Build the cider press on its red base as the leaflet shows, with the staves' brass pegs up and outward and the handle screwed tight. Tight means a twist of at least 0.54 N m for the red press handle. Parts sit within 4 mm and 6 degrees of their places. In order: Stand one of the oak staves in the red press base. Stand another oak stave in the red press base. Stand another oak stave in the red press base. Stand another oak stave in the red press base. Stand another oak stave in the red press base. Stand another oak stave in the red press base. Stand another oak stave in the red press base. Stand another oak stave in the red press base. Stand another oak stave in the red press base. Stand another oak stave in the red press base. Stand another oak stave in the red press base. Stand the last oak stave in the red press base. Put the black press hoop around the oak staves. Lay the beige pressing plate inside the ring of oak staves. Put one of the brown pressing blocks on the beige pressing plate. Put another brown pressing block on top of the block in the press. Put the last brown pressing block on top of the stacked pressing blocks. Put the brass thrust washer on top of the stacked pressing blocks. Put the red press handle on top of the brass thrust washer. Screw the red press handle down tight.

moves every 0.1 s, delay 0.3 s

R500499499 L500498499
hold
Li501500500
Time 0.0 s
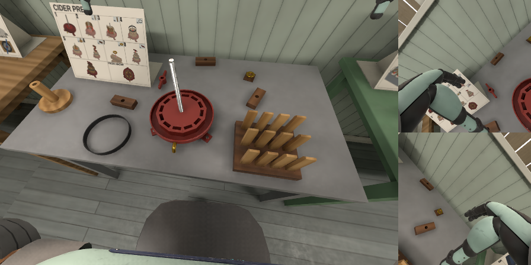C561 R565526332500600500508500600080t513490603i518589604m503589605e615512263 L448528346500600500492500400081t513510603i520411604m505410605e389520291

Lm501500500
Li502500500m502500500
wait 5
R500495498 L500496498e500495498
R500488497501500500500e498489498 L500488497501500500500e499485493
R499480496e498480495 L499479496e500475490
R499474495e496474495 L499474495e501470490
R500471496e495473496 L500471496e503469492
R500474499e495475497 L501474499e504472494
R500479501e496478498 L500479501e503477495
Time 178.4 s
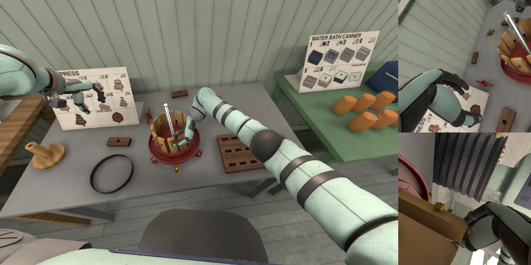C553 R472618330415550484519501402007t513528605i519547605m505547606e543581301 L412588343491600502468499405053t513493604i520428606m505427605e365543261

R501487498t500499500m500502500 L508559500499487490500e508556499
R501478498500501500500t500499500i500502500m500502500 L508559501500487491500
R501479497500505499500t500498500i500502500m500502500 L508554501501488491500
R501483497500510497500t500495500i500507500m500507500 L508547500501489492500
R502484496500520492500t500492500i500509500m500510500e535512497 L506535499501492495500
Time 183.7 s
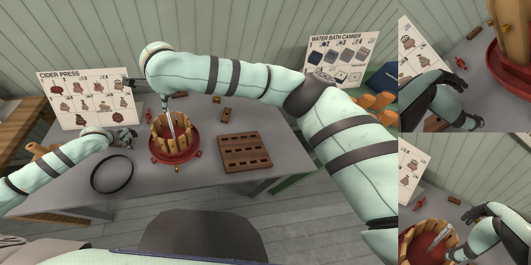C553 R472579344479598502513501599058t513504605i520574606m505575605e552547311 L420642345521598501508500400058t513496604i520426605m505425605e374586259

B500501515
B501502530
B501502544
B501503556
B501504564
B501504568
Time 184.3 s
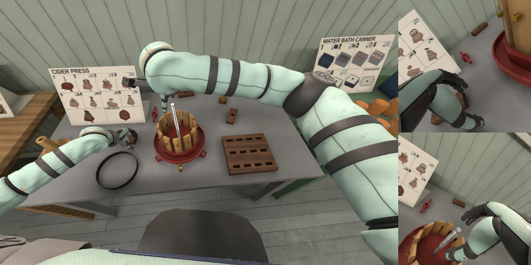C553 R472579344479598502513501599058t513504605i520574606m505575605e553547309 L420642345521598501508500400058t513496604i520426605m505425605e374586262

B501503568
B501503564
B501503556
B501502544
B500501530
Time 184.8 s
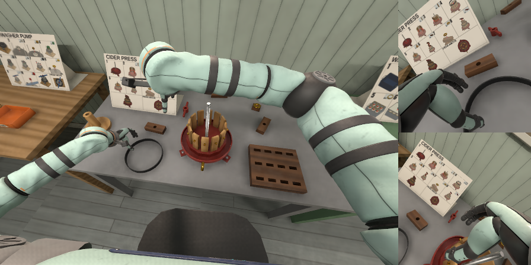C553 R472579344479598502513501599058t513504605i520574606m505575605e552547311 L420642345521598501508500400058t513496604i520426605m505425605e374586259

B500501514
hold
hold
R501511499 B500500500
R501524498
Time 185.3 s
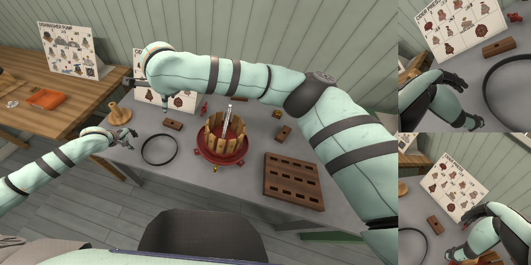C553 R472579344479598502513501599058t513504605i520574606m505575605e552547311 L420642346521598501508500400058t513496604i520426605m505425605e374586259

R501538498
R502549498
R503558499
R502562499
R502562500
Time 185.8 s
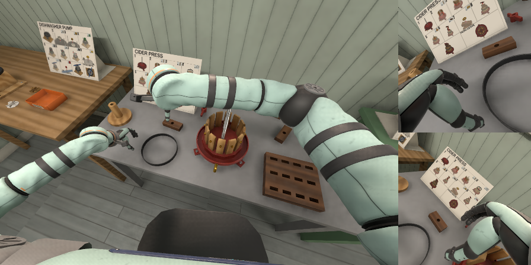C553 R472599344479598502513501599058t513504605i520574606m505575605e553558310 L420642346521598501508500400058t513496604i520426605m505425605e374586259

R502561500
R503556499501501500500e496527489
R502550498e494522490
R502537499e495517492
R501523499e496511494
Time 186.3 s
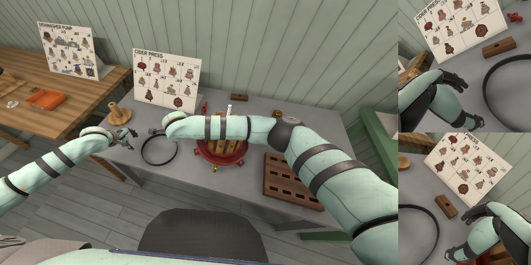C553 R473633344480598502514500599058t513504605i520574606m505575605e551576304 L420642346521598501508500400058t513496604i520426605m505425605e374586259

R501510500
R501502499
hold
hold
R500508499 L502509499
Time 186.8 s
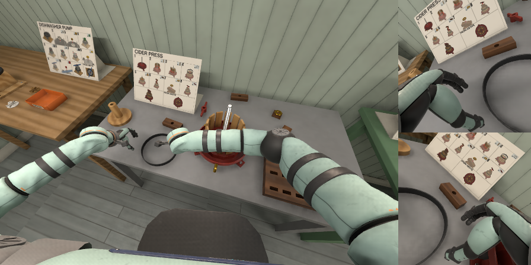C553 R473642344480598503514500599058t513504605i520574606m505575605e550582302 L420642346521598501508500400058t513496604i520426605m505425605e374586259

R499518499 L504519500
R499522499 L504523500
R499522499501500501500 L503523499
R500520499 L502521499
R501516499 L501516499
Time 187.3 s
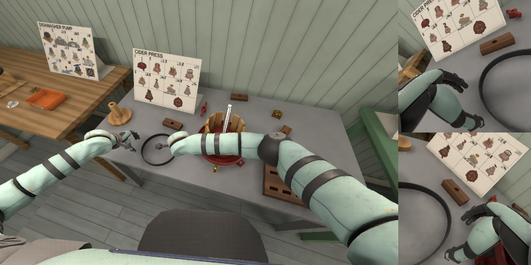C553 R472649344480598503514500599058t513504605i520574606m505575605e547585300 L421649346521598501508500400058t513496604i520426605m505425605e376590259

R501508499 L501508499
R501502499 L501502499
hold
hold
R497498500 L505497499500501500500
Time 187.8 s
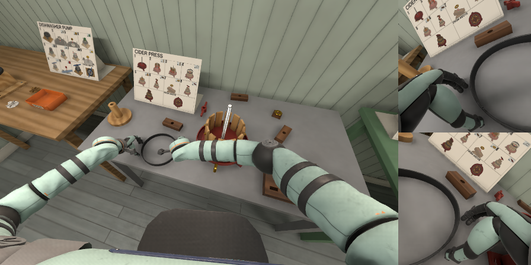C553 R472657344479598503514500599058t513504605i520574606m505575605e545588297 L421657346521598501508500400058t513496604i520426605m505425605e379595259

R494499500499500500500 L509497500
R492499500e488496500 L510498500
R492498500 L509498499501500500500
R492497499i500501500m500499500 L509498499
R492496498t503507500i501498500m500496500 L509496499i502500500
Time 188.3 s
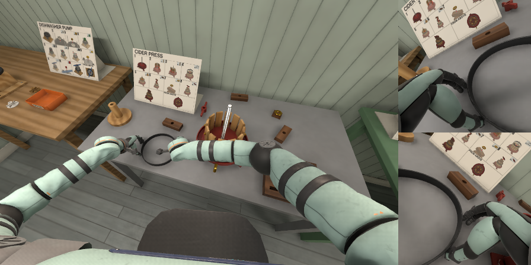C553 R470657345479598502514501599058t512504605i520575606m505575605e542588297 L424657346521598501507499400058t512496604i519426605m505425605e380596260

R494489498t505514500i502494500m500493500 L508489499t504500500i502500500
R495480498t506516499i503491500m500492499 L507480499t506500501i503501500
R495468497t507512500i503491500m500496500 L507469499t507501501i504502500
R495458497t507507500i503491500m500498500e505483511 L507459499t508501501i505503501
R495451497t507503500i503492500m500501500e506479512 L507452498t509501501i506503501
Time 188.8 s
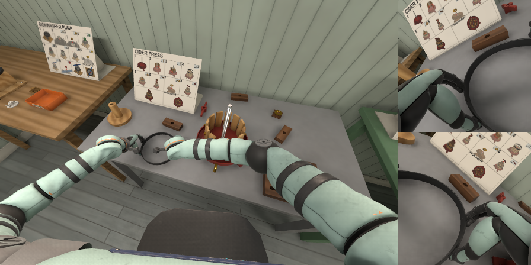C553 R468651345480598503515500599051t506509604i516578605m505568604e541586298 L426651346520598502508500400059t508495604i515424605m505425605e380595260

R495448497t507501501i503493501m500502501e505478512 L507448498t510501500
R496446497t508501501i504494501e504477511 L507446498t506497500i505503500m501502500
R496446497t508500501m500502500e502477510 L506446498t505491500i504505500m500505500
R496445497t508500501i504495501m500502500e501475509 L506445499t504484499i503509500m500508499
R498444497t508499501i504496501m500505500 L508445499t505487500i503509501m500505500
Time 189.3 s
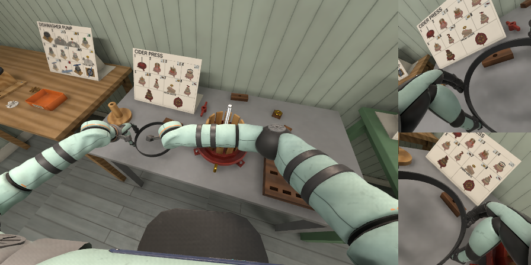C553 R468629345480598503515500599053t505508604i516578605m505569605e547576304 L426628346520598502508501400059t509496604i516424605m505425605e373583262

R502444498t507499501 L512445498t505493500i504507501m500501500
R507446498 L517447498t506497501i504507501m500497501
R516450499t507499500 L525450499t506499501i504506501
R524454499t507503500i504495500m501499499 L533454500t506500500m501497500
R533462499t507507500i504493500m501497499 L542462500t506501501i504505501
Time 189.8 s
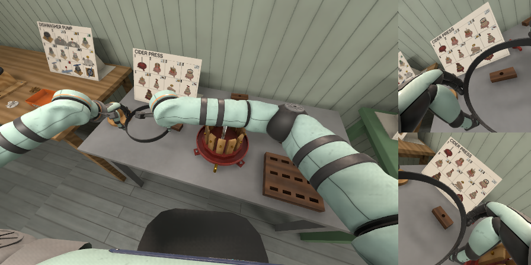C553 R472598345479598503515500599057t506506604i515578605m505574605e550562309 L429598346520598502508501400054t506492604i516422605m505430605e369566269

R539470500t507506501 L549470500m501498500
R544478500t507503501i504494501m500499501 L553478501t506501501i504504500m500498500
R547485500t507502501i504495501m500501501 L555484501
R549491500t507501501i504496501 L557490500t507497500i504505500m500501500
R549494499t507500501m500501500 L558494499t507495500i504506501e542505540
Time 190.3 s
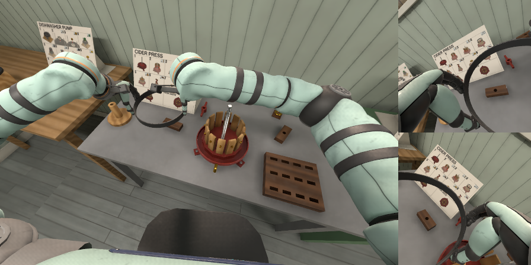C553 R490583346479598503515500599055t506507604i516577605m505572605e569553309 L448583347520598502508500400057t506494604i516422605m505427605e378560288

R550496499 L557496499
R550497500 L557496500t507498501i504505501
R549499501t506502501 L557497500t506499501m500499500
R548502501t506505500i504494500m501499499 L556501500t506500501i504504500
R544511501t506507500i504493500m500498499 L553510499e547511518
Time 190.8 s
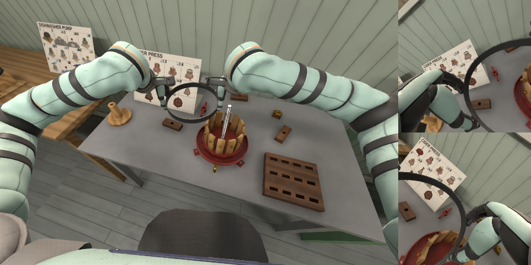C553 R518580347479598503515500599057t507506604i516578605m505573605e594554300 L476581349520598502508500400056t506493604i516423605m505428605e399559308

R538520500t506510500i504491501m500496500 L547520499t507500500
R528531500t506507500i504493501m500498500 L536531498m501499500
R516539500t507504501i504494501m501500501 L525539498
R505537499t507502501 L514538497t506500501i504503501
R498531498t507500501i504495501m500502500 L507532497
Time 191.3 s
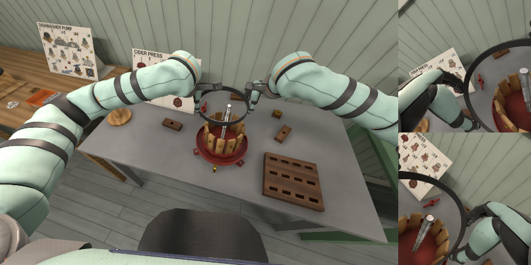C553 R542590348479598503515501599054t506508604i516578605m505570605e610561285 L499590350520598502508500400058t507495604i516423605m505427605e420564316

R495525497m500502500 L504524497
R495519497t507500501 L504518497
R495509498i504496500 L504510497t506497501i504505501m500501500
R495502498 Lt506494501i504506501m500502500
Rt507505501i504494501m500499500 Lt506492501i504507501m500503500
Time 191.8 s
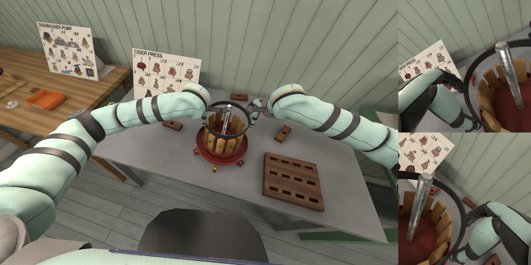C553 R545607348480598503515501599057t506506604i516578605m505573605e612570280 L503607349520598502508500400058t507495604i516422605m505426605e423575313

Rt507509500i504492501m500497499 Lt506492500i504508500
Rt507508500 L503499497m500502500
R494500497499498500500t507508500 L503502496498501499500t506494500
R493504495497498501500t507504500i504493500m501500500 L502505495497501499500t506497501i504507501m501500500
R493507496t507502501i504494501m501501501 L502507496497501499500t506498501i504506501m500499500
R494509497499499501500t507501501m501502501 L503509497t506499501i504505501m500498500
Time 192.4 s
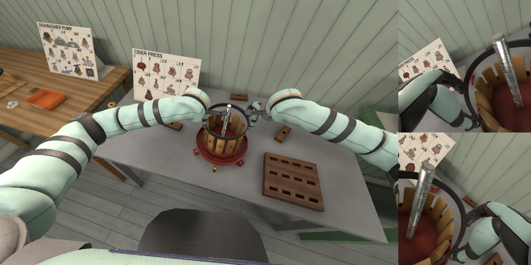C553 R545608348480598502515501599054t506508604i516578605m505570604e611571280 L503608349520598501508499400055t507493604i516422605m505429605e422576312

R495511497t507500501i504495501 L503512497t506499500
R495513498m500502500 L503513497t506500500
R494513498t506500500 L503513497t506498501
R495511498 L504511497t506498501
R495506498t506503501m500499500 L504506497t506499501
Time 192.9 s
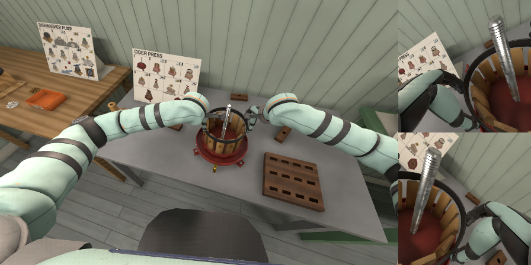C553 R545614347479598499515504599056t506506604i516578605m505572605e611574279 L502614349520598498508497400057t506494604i516422605m505427605e422579311

Rt506502501 Lt506497500
Rm501500500 Lt506493501i504507501m500502500
Rm500501500 Lt506491500i504508500m500503499
R495498498t507503501i504495501m500499500 L503498498t506495501i504507501m500501500
R498498498t507504501i504494501 L500498498t506497500i504506500
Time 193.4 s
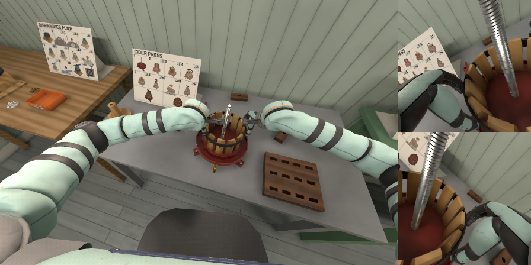C553 R545619347479598500515504599057t506506604i516578605m505573605e610577278 L502618348520598499508497400056t506493604i516422605m505428605e422581310

R502497498i503494501 L496498498t506499501i503505501m501498501
R505497498t505501501i503497501m500502500 L494498498t506502501i503503501m501496501
R506498498t504494500i502503500m500508500 L492498498t504507501i502497501m500492500
R506497498t502489500i501508500m500511500 L492496499t502511500i501493500m500490500
R505494499t501489499i501508499 L494494499i501493499m500492499
R503485499 L496485500
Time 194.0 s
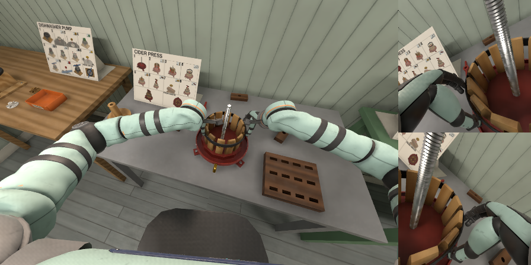C553 R547618347479598499514504599056t512506605i519575606m505575605e612576277 L500618348521598498507497400059t512496605i519424606m506425606e419581309

R501476499500500499500 L497476500i500498500
R500468499500499498500 L496470500500501499500m500499500
R502461498500497497500 L491470503500500498500t500499499i500505500m500503500
R508453496499494495500 L479475510500500498500t500497499m500506500
R516446494499493494500 L467481517500500497500t500497500
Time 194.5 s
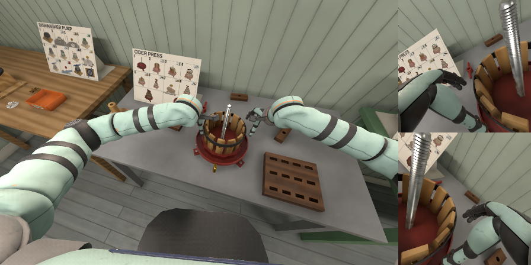C553 R549611347479598499514503599075t513495604i520583605m505583605e614570277 L498611348521598498507497400076t512505605i520416605m506417605e417577310

R523444491500492493500 L455484523501500496500t500495500i500503500m500504500
R529446488500492493500 L448485526501500496500i500503500
R532447487500492492500e514470481 L445484527501499496500t500491501i500505501m500504501
R532447487500492492500e511472481 L445483528501499495500t500501500i500501500m500501500
R532447488500492493500 L446483528501500495500t500501500i500499500
